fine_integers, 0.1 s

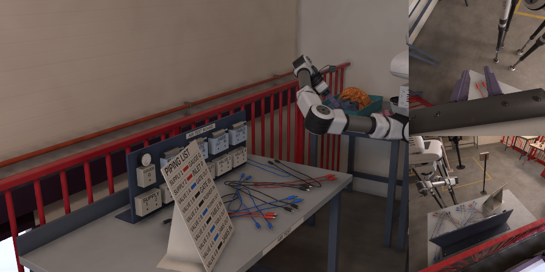R 558 -33 356, -49 -42 -77, -65 76 0, 29. Base. Camera -434 1737 824, 68 -67 -29, -71 -70 -4
55822,-3313,35643,8498,-23181,3100,2854,0,0,0

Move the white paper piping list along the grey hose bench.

55825,-3292,35644,8497,-23180,3105,2854,104,965,20
